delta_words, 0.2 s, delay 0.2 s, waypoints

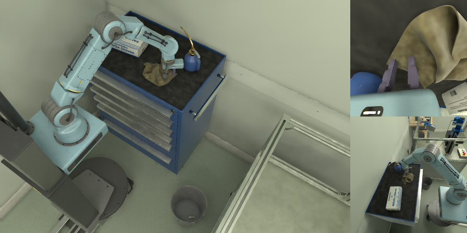R -11 1119 972, 0 100 0, -100 0 -9, 25. Base. Camera 2095, 2 85 53, 100 -2 0

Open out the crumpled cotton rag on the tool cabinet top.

R right 1 down 3 away 2 tipaway 0 open 7 B500500500
